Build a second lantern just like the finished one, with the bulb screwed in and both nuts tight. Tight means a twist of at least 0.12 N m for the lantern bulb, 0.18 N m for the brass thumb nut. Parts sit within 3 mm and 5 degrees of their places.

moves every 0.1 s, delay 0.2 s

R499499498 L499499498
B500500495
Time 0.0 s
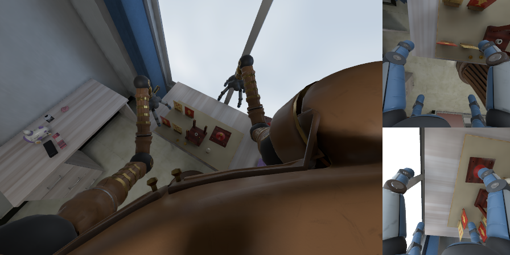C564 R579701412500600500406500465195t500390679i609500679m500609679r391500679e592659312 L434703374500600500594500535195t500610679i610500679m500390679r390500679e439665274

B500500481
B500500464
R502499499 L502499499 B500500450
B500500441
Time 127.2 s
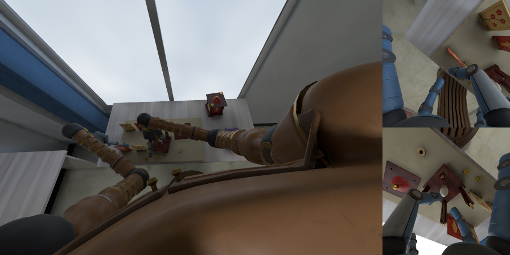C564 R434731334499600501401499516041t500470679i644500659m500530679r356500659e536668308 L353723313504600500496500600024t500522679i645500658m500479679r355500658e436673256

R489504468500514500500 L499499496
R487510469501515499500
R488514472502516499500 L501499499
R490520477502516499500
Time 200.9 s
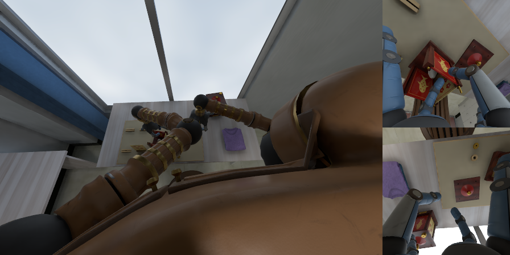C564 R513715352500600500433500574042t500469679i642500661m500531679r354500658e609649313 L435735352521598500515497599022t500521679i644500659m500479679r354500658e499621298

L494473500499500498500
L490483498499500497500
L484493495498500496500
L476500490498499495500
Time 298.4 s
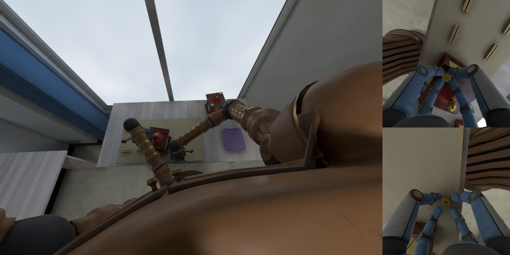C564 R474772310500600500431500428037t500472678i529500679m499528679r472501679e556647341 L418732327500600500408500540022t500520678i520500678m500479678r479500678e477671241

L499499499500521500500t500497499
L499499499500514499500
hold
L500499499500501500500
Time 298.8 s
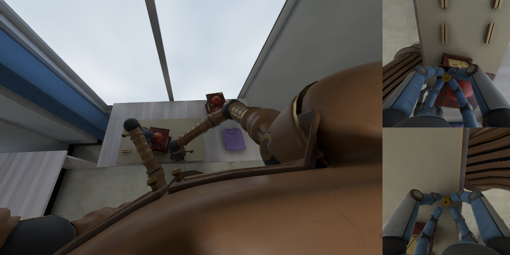C564 R474772310500600500431500427037t500472678i529500679m499528679r472501679e556647342 L418732327500600500429500570022t500520678i520500678m500479678r479499678e468674235

hold
Li492500496m500508496r507499497
Lt500499499i496500498m500504498r503499498
Lt500501500i501500500m500499500r499500500
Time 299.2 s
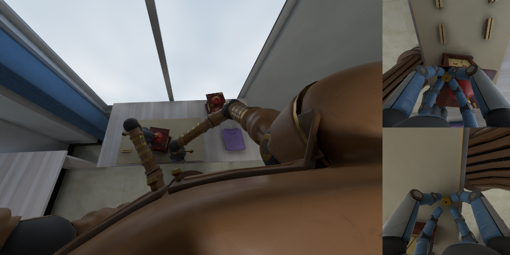C564 R474773310500600500431500427037t500472678i529500679m499528679r472501679e556647342 L418732327500600500433500574024t500521678i521500678m500478679r478499679e467675235

hold
Lt500502500i502500500m500498500r498500500
Lt500502500i502500500m500498500r498500500
Lt500504500i504500500m500496500r496500500
hold
Lt500503500i504500500m500497500r497500500
Lt500502500
Lr499501500
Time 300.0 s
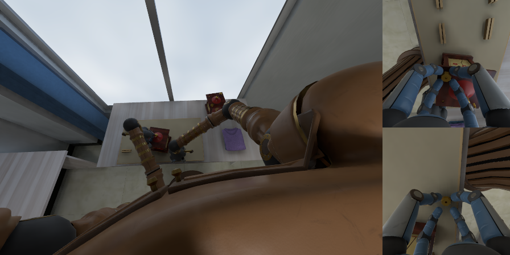C564 R474773310500600500431500427037t500472678i529500679m499528679r472501679e556647342 L418732327500600500433500574033t500526678i526500678m500473679r474499679e467675235

L500498498500495500500t500501500m500499500r499501500
L500496498500488500500t500501500
L500496499500479500500t500501501i501500501
L500498499500471500500e525490517
L501499499500466500500
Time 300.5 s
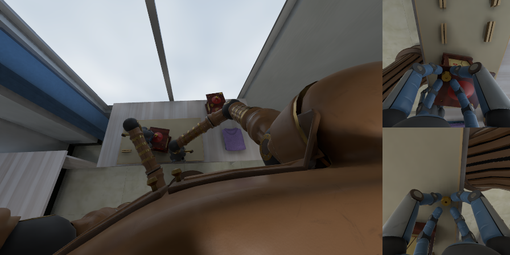C564 R474773310500600500431500427037t500472678i529500679m499528679r472501679e556647342 L418732327500600500426500568035t500527678i527500678m500473679r473500679e469674236

L501499499500463500500
L501500499500461500500
L501500498499459500500e531479526
L501500498499457501500
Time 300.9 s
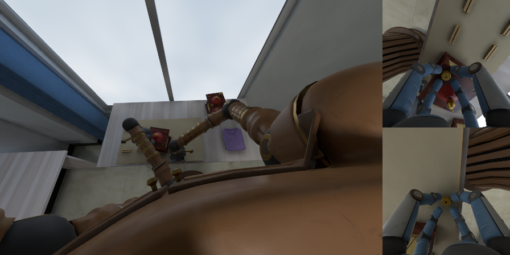C564 R474772310500600500431500427037t500472678i529500679m499528679r472501679e556647341 L418731327501600501401501516036t500528679i528500679m500472679r472500679e484667246

L501499498500456501500
L500499498500455501500e527472530
L501499498499453500500
L501499498499452500500
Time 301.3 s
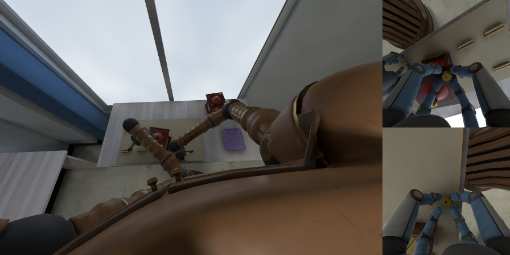C564 R474773310500600500431500427037t500472678i529500679m499528679r472501679e556647341 L418731326501600501412501452036t500528679i528500679m500472679r472500679e497656258

L500499498499451501500e519468533
L500499499499450501500
L500500500500450500500
L500500500500449500500e508464535
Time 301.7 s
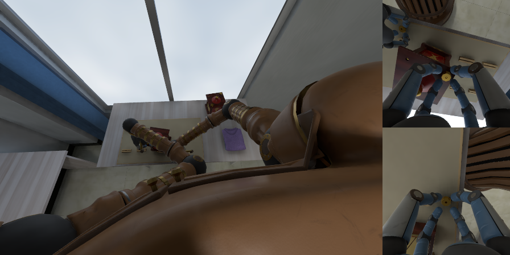C564 R474772309500600500431500427037t500472678i529500679m499528679r472501679e556647341 L419731326501600501469501405036t500528679i528500679m500472679r472500679e506641272

L500499499499449500500
L500499500499448500500
L500500500499448501500e498464533
L500499499500448501500
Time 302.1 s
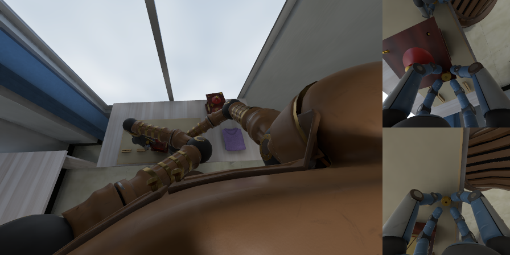C564 R474772309500600500431500427037t500472678i529500679m499528679r472501679e555647341 L419731326501600501545500411036t500528679i528500679m500472679r472500679e508626287

L500499499500448500500
L499499499500449500500
L499499500499449500500e486466530
L499499499499449500500
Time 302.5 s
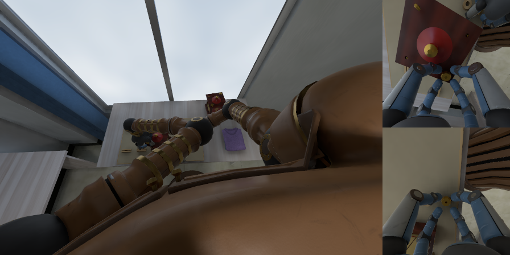C564 R474772309500600500431500427037t500472678i529500679m499528679r472501679e555647341 L419731327500600501596500471036t500528679i528500679m500472679r472500679e506611300

L500499499500450500500
L499499498500451500500e481470524
L499499498500452500500
L499499499500454500500
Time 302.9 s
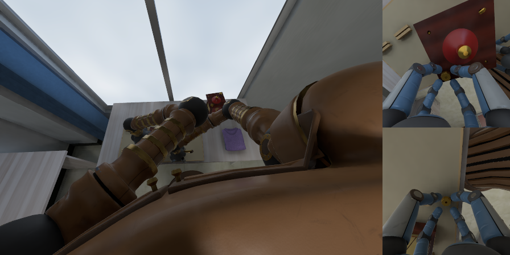C564 R474772309500600500431500427037t500472678i529500679m499528679r472501679e556647341 L419731327500600501593500538036t500528679i528500679m500472679r472500679e501600308

L499499499499455500500
L499498499499456500500
L499498499500457500500e474476517
L499499499500459500500e486491508
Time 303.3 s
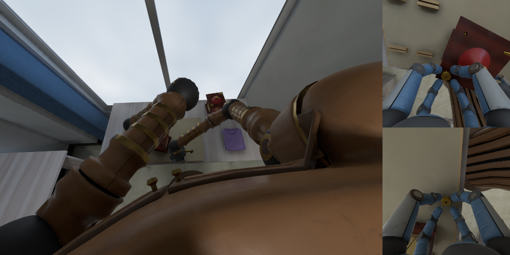C564 R474772309500600500431500428037t500472678i529500679m499528679r472501679e556647341 L418731327500600500544500590036t500528679i528500679m500472679r472500679e492588317

L500500499500461499500e507510495
L500500497500463500500e515520489
L500499498500465500500e516519488
L499501499500472500500e512517490
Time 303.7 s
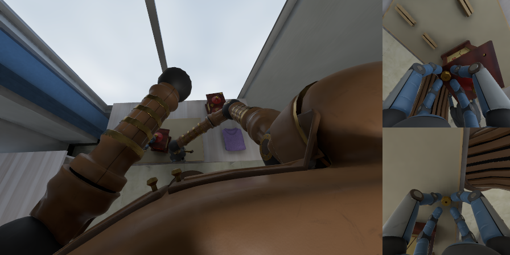C564 R474773309500600500431500427037t500472678i529500679m499528679r472501679e556647341 L418731327500600500482500598036t500528679i528500679m500472679r472500679e489584320

L500503499500480500500e508515492
L499502499500488500500e504511495
L499501499
hold
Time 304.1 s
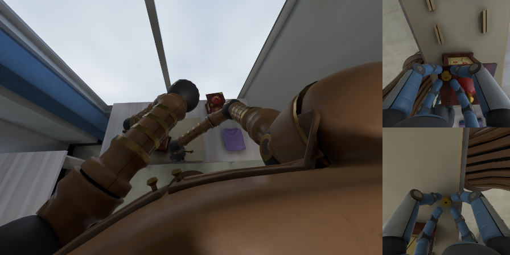C564 R474772309500600500431500427037t500472678i529500679m499528679r472501679e555647341 L418732327500600500441500580036t500528679i528500679m500472679r472500679e495592315

hold
Lt500499500i498500500m500501500r501500500
Lt500493500i492500500m500506500r506500500
Lt500491500m500508500r508500500
Lt500496498i494500497m500505498r505500498
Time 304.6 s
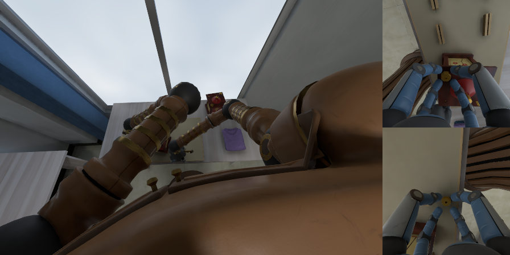C564 R474772309500600500431500427037t500472678i529500679m499528679r472501679e556647341 L418732327500600500439500579035t500527679i527500679m500473679r473500679e495592315

Lt500494497i491500495m500509496r509500496
Li492500496
hold
hold
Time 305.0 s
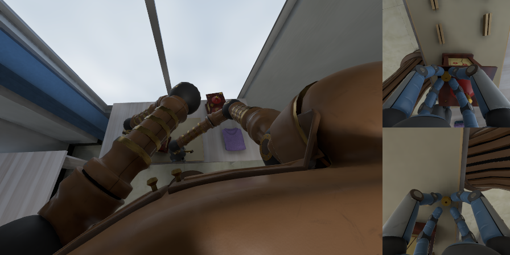C564 R474772309500600500431500427037t500472678i529500679m499528679r472501679e556647341 L418732326500600500439500580024t500521678i521500678m500478678r478500678e495592315

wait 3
L500499498500503500500e504508495
L500499498501508500500e511519487
L500499498501514500500e512522485
L500499498500520500500
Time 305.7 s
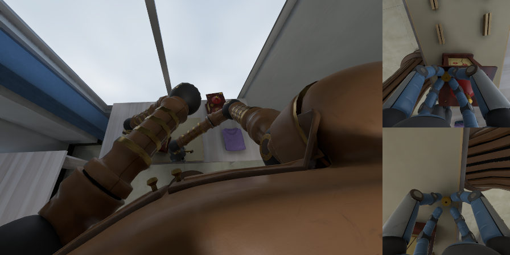C564 R474773309500600500431500427037t500472678i529500679m499528679r472501679e556647341 L418732326500600500442500582022t500520678i520500678m500478678r479500678e498596312

L500499499500525500500
L499499499500529500500
L499500498500530499500
L500499499501531499500
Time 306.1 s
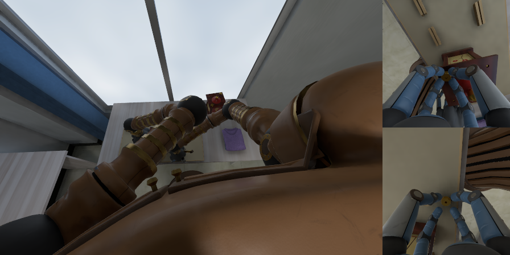C564 R474773309500600500431500427037t500472678i529500679m499528679r472501679e556647341 L418732326500600500466500594022t500520678i521500679m500479678r479501678e501602307

L500499498501531500500
L500499498500531500500
L500499499500531500500i493501497m502507497r507498497
L500500499501531500500
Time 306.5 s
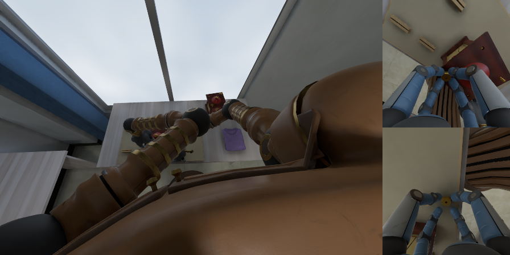C564 R474773309500600500431500427037t500472678i529500679m499528679r472501679e556647341 L418732327500600500513500599022t500520678i520500678m499479678r479501678e505610301

L500499499501530500500
L500499499500530500500
L499499499500531500500i493502497r506497498
L499499499501531499500i493503497
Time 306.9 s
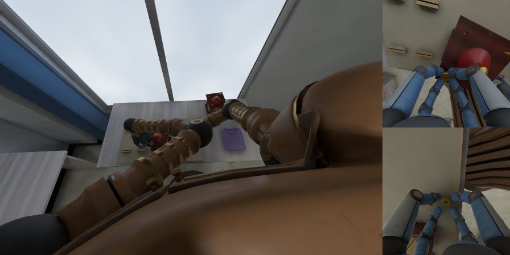C564 R474773309500600500431500427037t500472678i529500679m499528679r472501679e556647341 L418732327500600500562500579021t500519678i520499679m500479678r480501678e508621291

L500500498501531499500
L500500498500531500500i494503497r506497497
L500500499500531500500
L500500499500531500500
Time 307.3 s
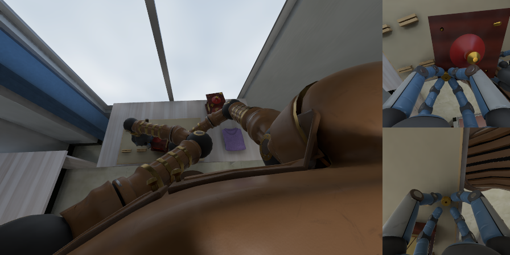C564 R474773309500600500431500427037t500472678i529500679m499528679r472501679e556647341 L418732327500600500589500546021t500519678i520499679m499479678r480501678e508628285

L500500498501531500500
L500500498501531499500i493505497m505507497r505496497
L500500498500525499500
L500500499500516500500
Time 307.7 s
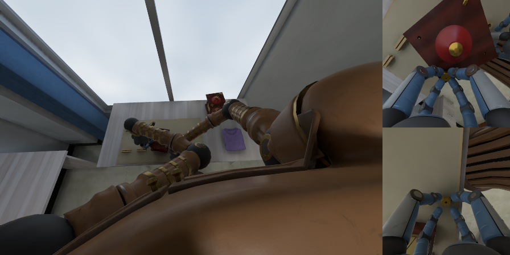C564 R474773309500600500431500427037t500472678i529500679m499528679r472501679e556647341 L419732327499600500600501501021t500520678i520498679m497479678r480502678e507638276

L500500500500511500500i491502495m508507496r504497498
L500500500500510499500i491501495r503499498
L500499499501510499500m504507496r504500498
L500499499501511500500t500498499i493500497m501507497r505500498
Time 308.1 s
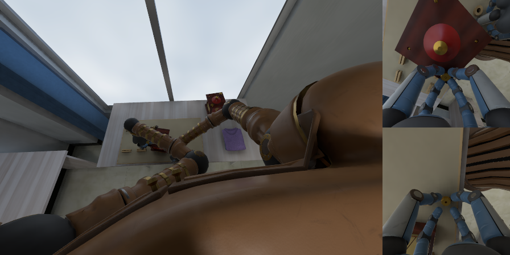C564 R474773310500600500431500427037t500472678i529500679m499528679r472501679e556647341 L419732327500600500596500472021t500519678i520502679m500479678r480499678e505643271

L500499499500517500500
L500499498500525500500
L500500498500530500500i495501497m501506497e490515486
L500500498500531500500
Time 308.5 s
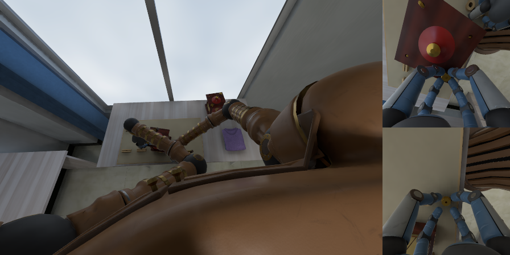C564 R474773309500600500431500427037t500472678i529500679m499528679r472501679e556647341 L419732327500600500589500454021t500519678i519501678m501479678r479500678e503647267

L500500498501531499500i494505496m504507496r505497497
L500500498501531499500i493505496m506508496r506495497
L500500499500525500500t500499500i496503498m504507497r504494498
L500500499500516500500i497500499m501507497
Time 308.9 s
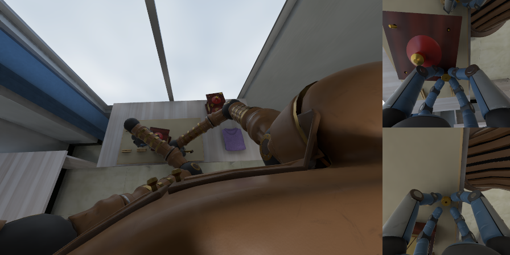C564 R474773309500600500431500427037t500472678i529500679m499528679r472501679e556647341 L419732326500600500558500419022t500520678i520500678m498478679r479503678e498654259

L500500499500511499500m500506497
L501500498500510499500r505499497
L501500498500511500500t500498499i496500498m501507497r506499497
L501499498500511500500i495501498r507499497
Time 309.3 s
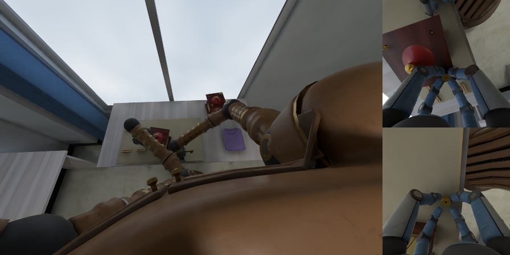C564 R474773310500600500431500427037t500472678i529500679m499528679r472501679e556647341 L419732327500600500533500406021t500520678i519501678m501479678r479499678e494660254

L501499498501516500500i495501498
L500499499501525500500t500498499m503508496
L500499499500524500500e487509493
L500499498500516499500m505508496r507496496e495503501
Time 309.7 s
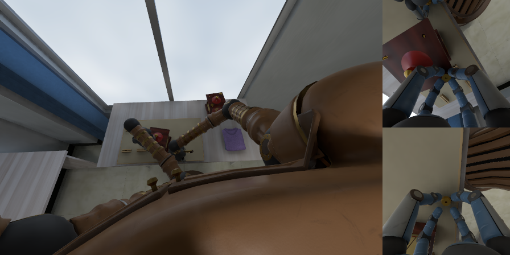C564 R474773309500600500431500427037t500472678i529500679m499528679r472501679e556647341 L419732326500600501514501401021t500519678i519500678m498479678r479501678e490663249

L500500499500512499500i494503497r507495496
L500500499500511500500m506509496r507494497e496502500
L501499499500510500500e502498503
L501499499500510500500i495501498m501509496e503497505
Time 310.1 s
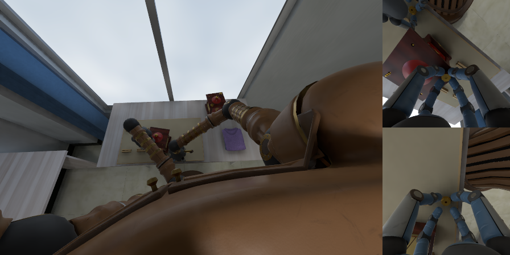C564 R474772310500600500431500427037t500472678i529500679m499528679r472501679e556647341 L419732326501600500485500401022t500520678i520501678m499478679r479503678e486665247

L500499499500517500500m499508496r508494496e500500502
L499499499500525500500i496500498r509498496e498501501
L499499498501530500500r508499496e500499503
L499500497501531500500i497501499m501506497r507499497e500499502
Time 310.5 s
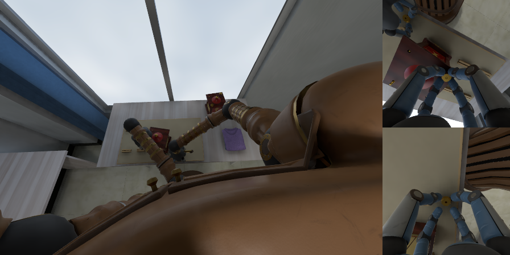C564 R474772309500600500431500427037t500472678i529500679m499528679r472501679e556647341 L419732326500600500466500406021t500520678i519501678m501480678r479498679e487665247

L500500498500531500500i496502498m503506497e499500501
L500500498500531500500i495503498m505507497e494503499
L500500499500531500500i495504497m507507496r507494496e495503499
L500499499500531500500e499500502
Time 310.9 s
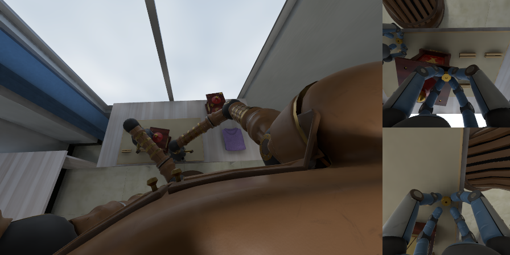C564 R474773309500600500431500427037t500472678i529500679m499528679r472501679e556647341 L418732326501600500423501436022t500520678i520499679m497479678r479502679e486665247

L500499498500531500500m502508496r508495496e500499503
L499499498500531501500i496501498m500506497r507499496e499500501
L499499498500531501500e495503498
L499500498500531500500e494503498
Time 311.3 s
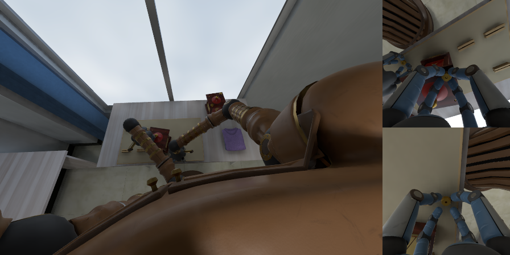C564 R474773309500600500431500427037t500472678i529500679m499528679r472501679e556647341 L418732326501600500402501478021t500520678i519501678m501480678r479499678e486665247

L499500498501531500500m504506497
L499499499501531500500e479512487
L499499498500525500500r508494497
L499499498500517500500t499497498m501506497r507497497
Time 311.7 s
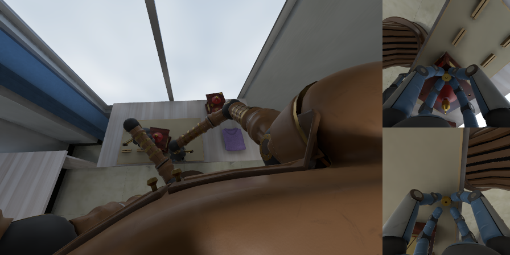C564 R474773309500600500431500427037t500472678i529500679m499528679r472501679e556647341 L418732326500600501403500525021t500520678i520501678m501479678r479501678e481669243

L499499498500512500500r507498497
L499499498500510499500
L499499498500510499500
L500499499500510500500
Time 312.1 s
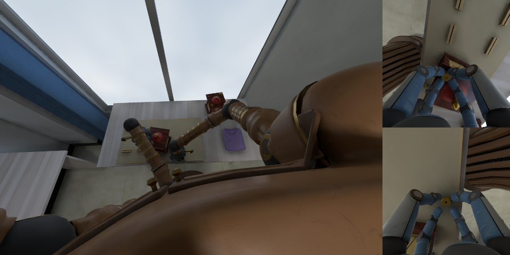C564 R474773310500600500431500427037t500472678i529500679m499528679r472501679e556647341 L418732327500600500413500549021t500520678i520501678m500480678r480500678e476671240

L499499499500516500500
L499499499500525500500e479508491
L499499498501521500500
hold
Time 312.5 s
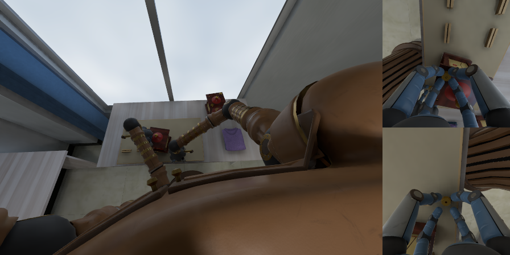C564 R474773310500600500431500427037t500472678i529500679m499528679r472501679e556647341 L418732327500600500423500563021t500520678i520499679m499479678r480501678e472673238

Li494504497m506507497
L500499498
hold
Lt499497499i494500497r506495497
